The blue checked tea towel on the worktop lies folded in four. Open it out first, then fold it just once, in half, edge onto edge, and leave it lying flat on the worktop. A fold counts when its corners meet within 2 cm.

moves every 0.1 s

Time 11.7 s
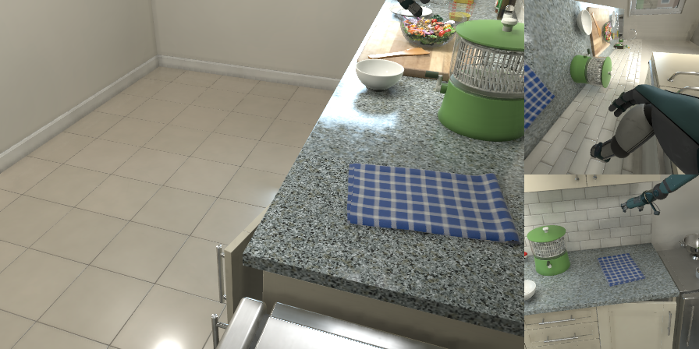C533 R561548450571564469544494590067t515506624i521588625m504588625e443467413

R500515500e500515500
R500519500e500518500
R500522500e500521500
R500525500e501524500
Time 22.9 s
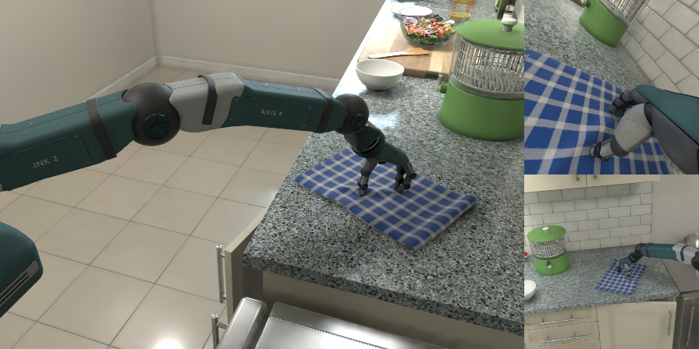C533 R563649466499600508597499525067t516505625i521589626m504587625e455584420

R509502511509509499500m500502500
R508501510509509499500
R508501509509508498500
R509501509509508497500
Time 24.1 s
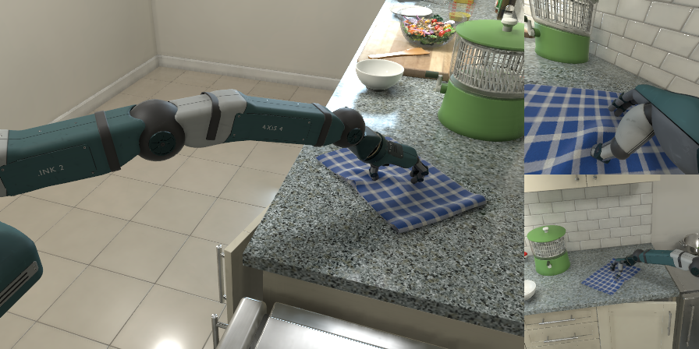C533 R573648477514589543599490490068t515505624i521589626m504588625e456592422

R509501506510506496500
R508501506510506497500
R507502506511506497500
R507502506511506497500
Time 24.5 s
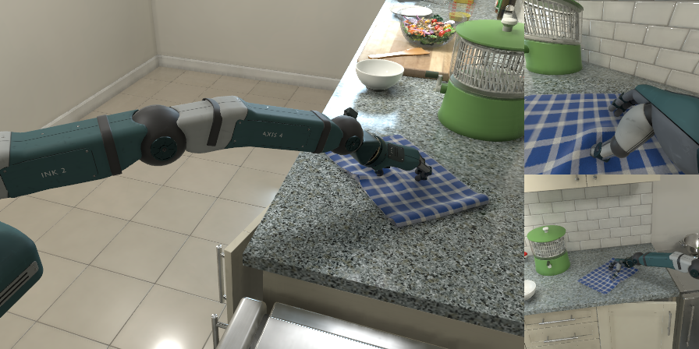C533 R576648480521581554597488479068t516505624i521589626m504588625e456594422

R507502505511506497500
R507503505511505496500
R506502505511505496500
R505503504511504496500t499501500
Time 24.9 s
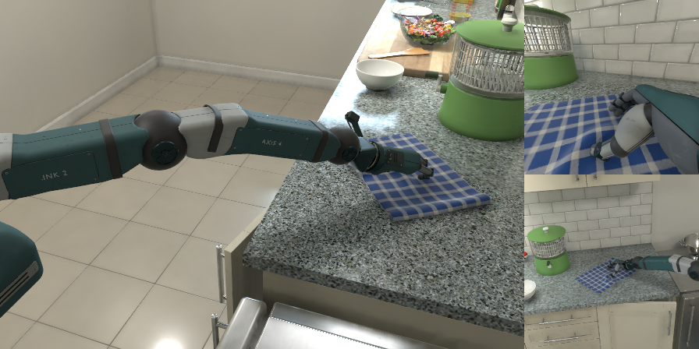C533 R578649483529571564595489470067t516506624i521589626m504588625e456597423

R505503504511504495500
R505503503511504495500
R505502503511504496500t498501500
R504498502509503496500t498500500
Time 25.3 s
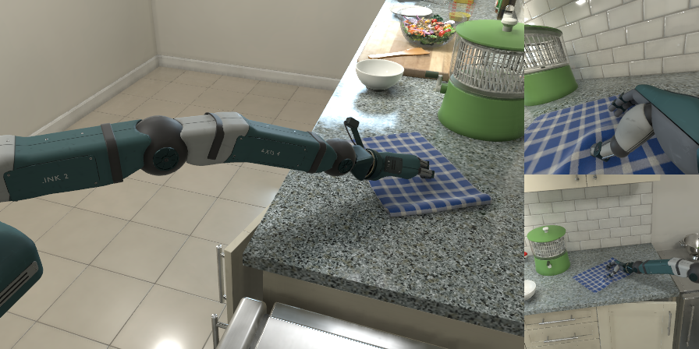C533 R580649485536559572592489463067t516506624i521589626m504588625e456600423

R503493501507502497500t498500500
R502484500504501498500
R500480499
R500484498t501500500
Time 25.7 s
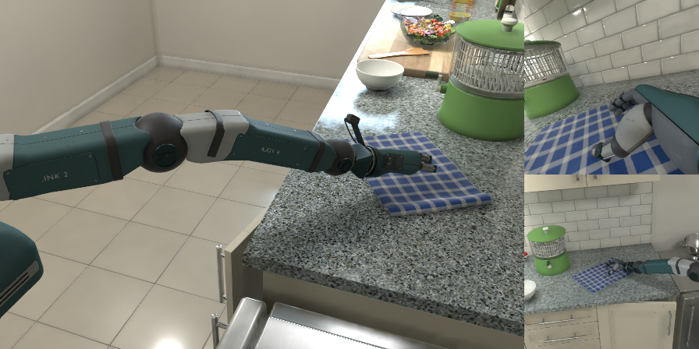C533 R581644486539553575591488461067t514506624i521589626m504588625e456597423

hold
R500500500500500500500
hold
R499497501t500505500i500496500m500495500
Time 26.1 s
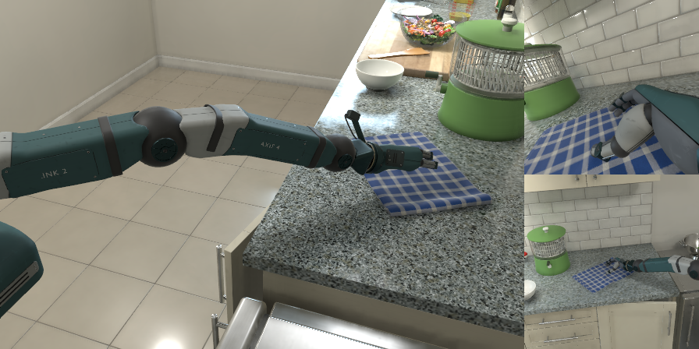C533 R581642485539553575591488460067t515506624i521589626m504588625e456595423

R500486501i500492500
R500475503499499500500i500497500m500495500
R498470504495498498500t500504500i500496500m500496500
R496472505491496497500i500499500m500499500
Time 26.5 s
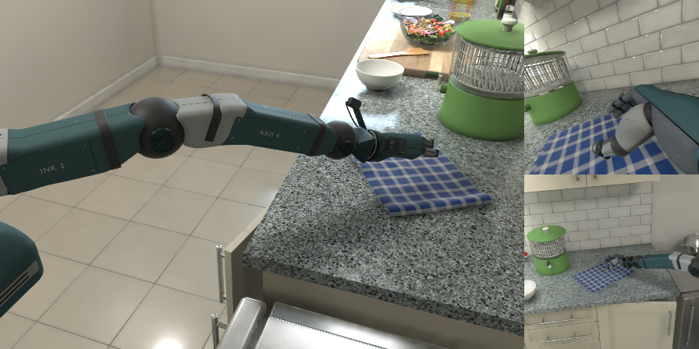C533 R581634486539554575592487462057t515511624i521583626m504582625e455590423

R495483506486494496500t501513499i500491499m500496500
R494495508484492495500t500504500i500497500m500498500
R494501509483491494500t500498500i500500499m500499500
R493501509483491494500i500503500m500501500
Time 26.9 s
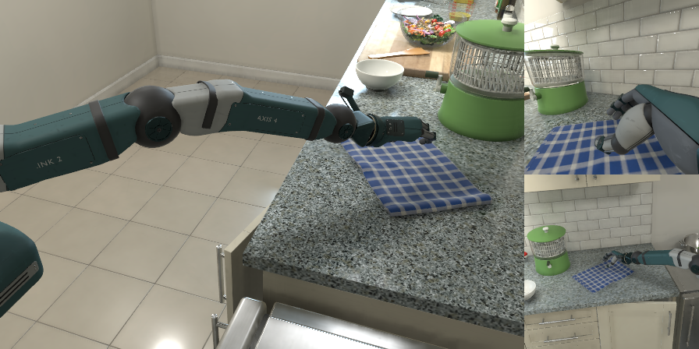C533 R579631489536566565593473476047t515517624i521578625m504579625e454587424

R493501509483491494500
R492501509483491494500
R493501509483491494500
R493500510483491494500
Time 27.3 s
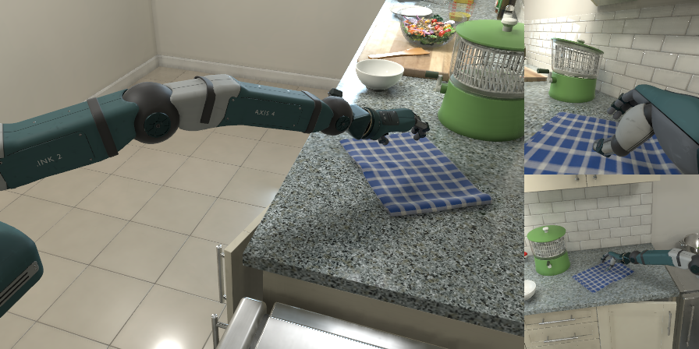C533 R576631491535578552592462496052t515513624i521580625m504580625e453586425

R493501510483491494500
R492501510483490494500
R492502510484490494500
R493501509484491494500
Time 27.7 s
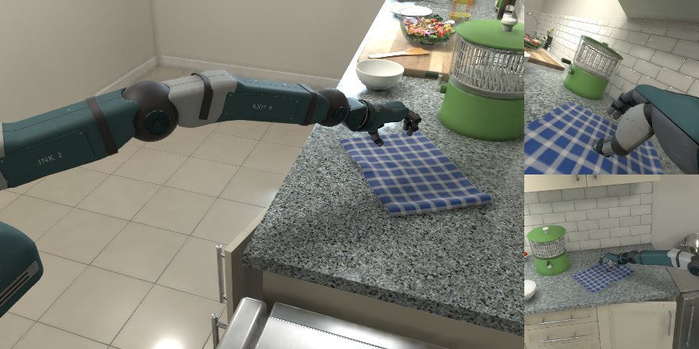C533 R573632495536585537588455518052t515513624i521580625m504580625e452586428

R493502509484490494500
R493502509484490494500
R492502509484490494500
R492502509484490494500
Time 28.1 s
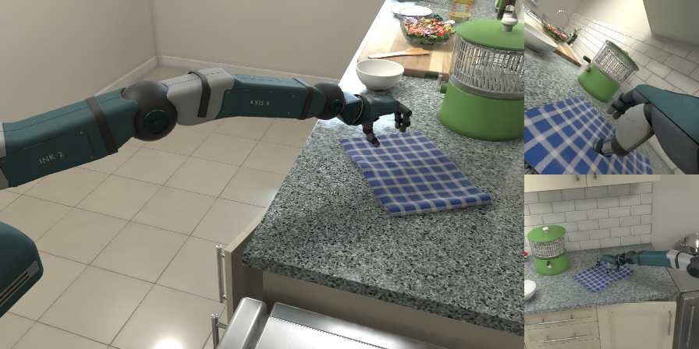C533 R570633498540589523580455540052t515513624i521580625m504580625e452587430

R492502510485490493500
R493503510485490493500
R492503510484489493500
R492503510484489493500
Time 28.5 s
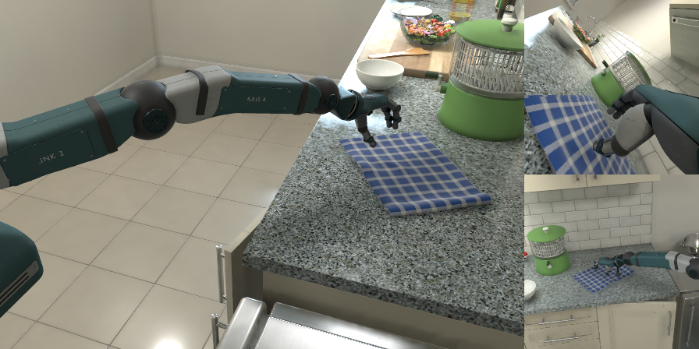C533 R568634501546588509568459561052t515513624i521580625m504580625e450588432

R492503510485489493500
R492503509485489493500
R492503510485489493500
R492502510485489493500
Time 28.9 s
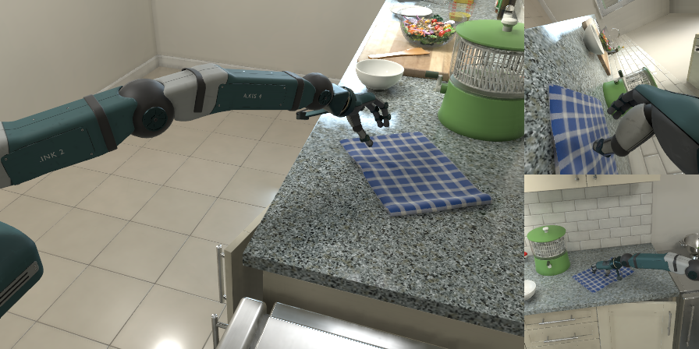C533 R565635504554584498553468579052t515513624i521580625m504580625e449588434

R492503509486489493500
R491503508486489493500
R491503508485489493500
R492504508486489492500
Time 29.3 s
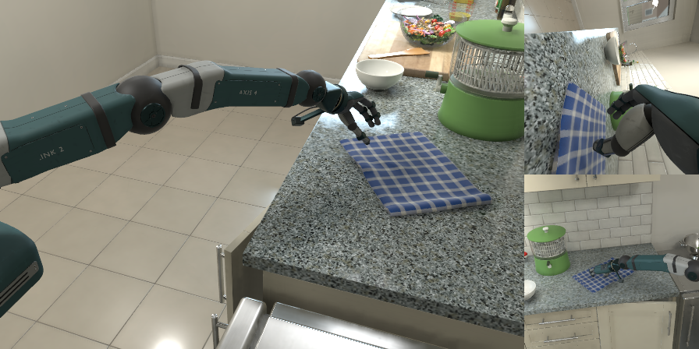C533 R562636508564577491536481591052t515513624i521580625m504580625e448587436

R493512507487490493500
R494518506489491494500
R496524504493494496500
R497524502
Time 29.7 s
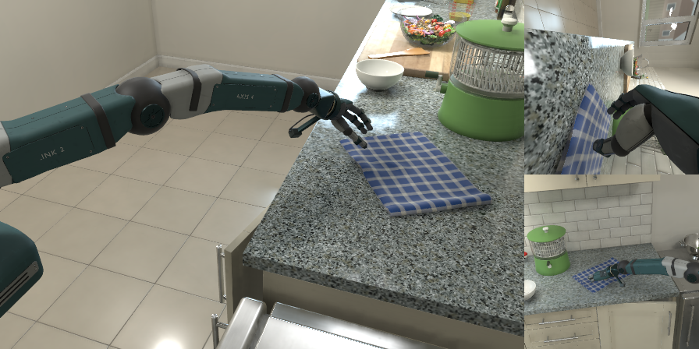C533 R560642510572569488524493597052t515513624i521580625m504580625e447589438

R498517500499499500500
hold
hold
hold
R500502499
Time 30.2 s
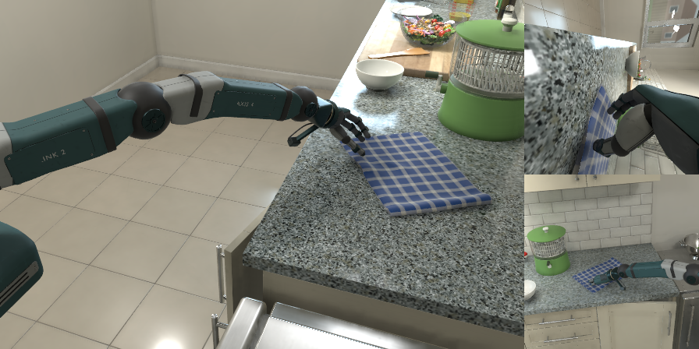C533 R559647510572569488523494597052t515513624i521580625m504580625e447591438

R500505499
R500507499
R500507500
hold
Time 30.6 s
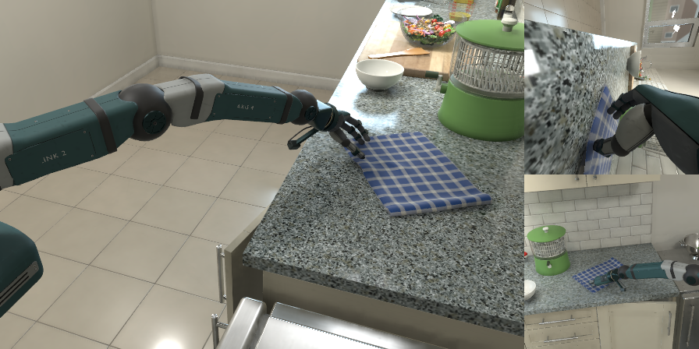C533 R559649510572569488523494597052t515513624i521580625m504580625e447592438

R500502500
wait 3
Rt500501500
hold
R501501500
R501502500
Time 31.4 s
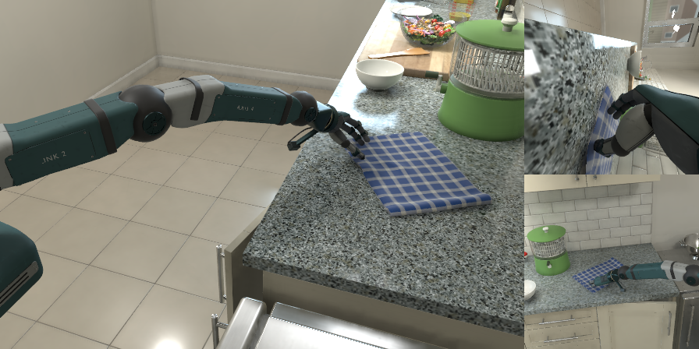C533 R559649510572569488523493597052t515513624i521580625m504580625e447593438

Rt501500500
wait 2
Rt501505500i500495500m500495500
hold
Rm500495500
